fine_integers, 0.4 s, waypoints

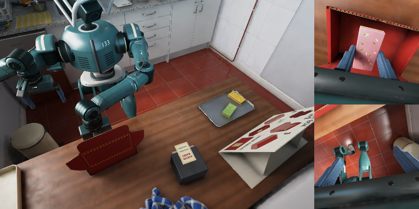R 349 -228 1081, 0 0 -100, 0 -100 0, 110. L 530 -54 964, 0 0 -100, -18 98 0, 46. Base. Camera 969 46 1637, -63 21 -75, 31 95 1
34852,-22820,108052,31406,-4,-2,11000,52975,-5399,96408,2789,-31278,-6,4574,0,0,0

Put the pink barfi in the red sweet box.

34840,-22820,108057,31417,-3,-1,11000,53851,-9466,95611,2794,-31334,56,4302,-8,-23,1
